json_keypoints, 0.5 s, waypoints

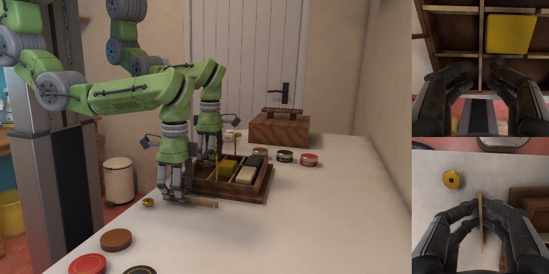R 465 -180 19, 0 0 -100, -6 100 0, 0, tips 19 -8 146, 18 9 146, -18 9 146, -18 -7 146. L 469 31 39, 0 0 -100, 6 -100 0, 26, tips 18 21 147, 18 -21 146, -18 -21 146, -18 21 147. Base. Camera 763 -740 333, -36 90 -26, 93 37 0
{"right": {"points": [465.3, -180.9, 138.9, 465.6, -190.5, 18.9, 464.4, -170.4, 19.0], "thumb": [18.8, -7.5, 146.1], "index": [18.4, 8.5, 146.3], "middle": [-18.4, 8.9, 146.2], "ring": [-18.4, -6.9, 146.5]}, "left": {"points": [469.3, 30.9, 159.1, 470.4, 8.2, 39.1, 467.8, 53.7, 39.1], "thumb": [18.2, 20.6, 146.6], "index": [18.4, -21.0, 146.2], "middle": [-18.4, -20.6, 146.2], "ring": [-18.4, 21.1, 146.7]}, "base": [0.0, 0.0, 0.000]}

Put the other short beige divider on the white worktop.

{"right": {"points": [465.3, -180.5, 139.1, 465.6, -190.2, 19.1, 464.4, -170.2, 19.2], "thumb": [18.9, 0.5, 142.4], "index": [18.4, -3.6, 141.2], "middle": [-18.4, -4.3, 140.5], "ring": [-18.4, 6.9, 139.7]}, "left": {"points": [469.9, 30.7, 156.6, 471.0, 12.1, 36.6, 468.9, 49.0, 36.6], "thumb": [18.2, 15.6, 146.6], "index": [18.4, -17.0, 146.2], "middle": [-18.4, -16.6, 146.2], "ring": [-18.4, 15.9, 146.7]}, "base": [-0.4, 0.3, 0.000]}
